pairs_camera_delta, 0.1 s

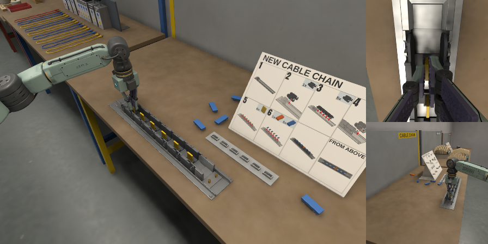R -210 -69 970, 4 74 67, 75 -47 47, 4. Base. Camera 643, -4 -74 -67

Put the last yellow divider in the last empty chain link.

position x=+0 y=+0 z=+1 rotation rx=-0.1 ry=+0.0 rz=+0.0 grip=+15 | base forward=+0 left=+0 turn_left=+0.0
